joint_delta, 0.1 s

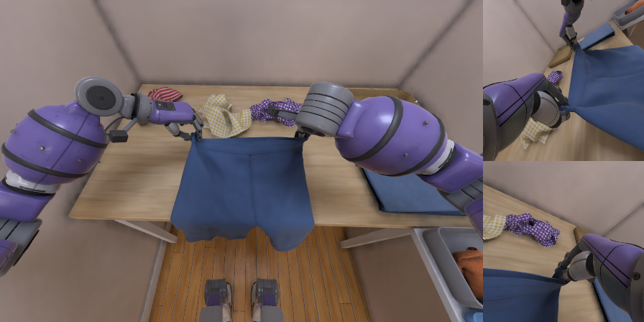R joints 76 44 -63 126 25 -107 88, 478 -172 933, 5 -3 -100, 88 -46 5, 0, tips 12 43 125, 24 51 126, 1 52 126, -10 43 56. L joints 52 45 -24 111 78 -70 -30, 475 139 932, 8 -16 -98, -42 89 -18, 0, tips 17 -44 122, 24 -57 125, 5 -54 124, -10 -43 56. Torso joints 443. Base. Head 0 57. Camera 151 0 1313, 54 0 -84, 0 -100 0

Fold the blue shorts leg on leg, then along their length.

Rt505528488i495486495m504487493r500500500 L500500500500500499500500t500485493i498511496m500508496r500501501 B500500500 E500500
